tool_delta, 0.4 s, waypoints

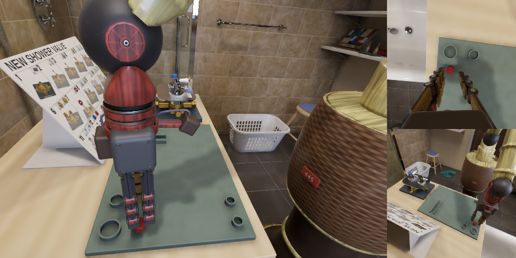R -72 304 231, 0 100 1, -30 -1 95, 34. Camera 372, 4 51 86, 100 -8 0

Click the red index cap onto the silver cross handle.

R501496507501501499500
